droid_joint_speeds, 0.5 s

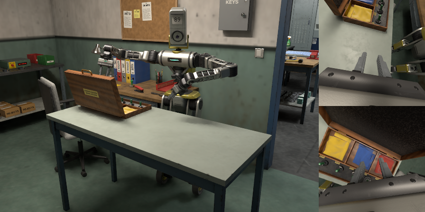R joints 117 86 -100 106 88 -85 -10, 429 -441 265, 37 -1 -93, 46 -87 19, 39. L joints 83 58 -92 108 123 -57 -64, 396 115 159, -12 -70 -71, -99 16 0, 30. Torso joints 463. Base. Camera 2037 950 680, -83 -47 -30, -49 87 -1

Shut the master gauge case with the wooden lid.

[0.04, -0.04, 0.13, -0.19, 0.13, 0.09, -0.75, 0.76, 0.00, 0.00, 0.00, 0.00, 0.00, 0.00, 0.00, 0.72, 0.000, 0.000, 0.000, 0.000]
